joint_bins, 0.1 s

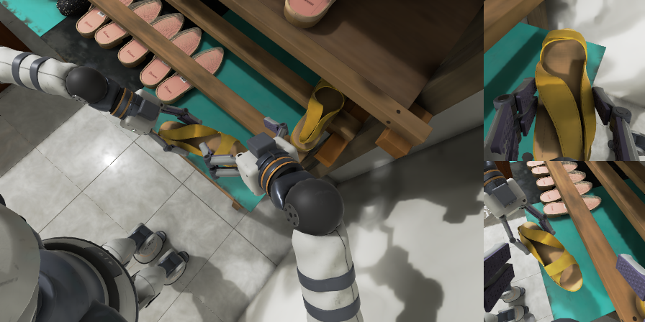R joints 128 46 95 96 -57 -65 -16, 445 -65 253, 25 69 -68, 94 -35 -1, 120. L joints 107 58 94 123 -85 -43 0, 410 54 110, 33 -72 -61, -91 -41 0, 69. Torso joints 421. Camera 296 -158 726, 24 11 -96, 64 -76 7

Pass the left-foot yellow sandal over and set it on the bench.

133 131 123 133 119 131 144 255 126 125 126 135 98 124 163 126 127
